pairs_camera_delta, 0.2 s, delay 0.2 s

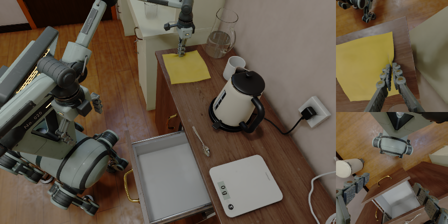R -255 45 661, -7 53 84, 47 -73 50, 116. L 65 -300 1078, -6 57 82, -26 -80 54, 4. Camera 1563, 7 -54 -84

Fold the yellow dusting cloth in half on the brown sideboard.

R: position x=+0 y=+0 z=+0 | L: position x=+1 y=+0 z=-6 rotation rx=+0.1 ry=+0.0 rz=+0.0 grip=-4
